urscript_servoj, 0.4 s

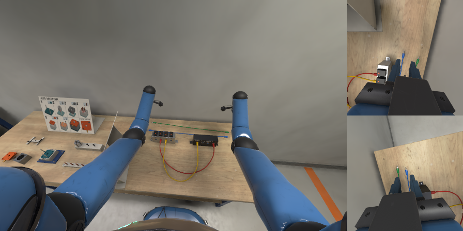R joints 10 51 52 -15 -100 77, 693 -384 200, 0 -26 -97, -100 1 0, 27. L joints 0 51 52 -15 -103 86, 703 270 200, 0 26 -97, 100 -2 0, 27. Torso joints 716. Base. Camera 110 7 843, 68 6 -73, 9 -100 0
servoj([0.1788, 0.8906, 0.9054, -0.2597, -1.7443, 1.3508]) # right
rq_move(183) # right
servoj([-0.0047, 0.8860, 0.9154, -0.2682, -1.7905, 1.4980]) # left
rq_move(183) # left
set_torso([0.716])
set_base([0.000, 0.000, 0.0000])

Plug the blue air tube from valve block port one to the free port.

servoj([0.1792, 0.8932, 0.9122, -0.2602, -1.7538, 1.3479]) # right
servoj([-0.0050, 0.8889, 0.9194, -0.2688, -1.7975, 1.4962]) # left
set_torso([0.692])
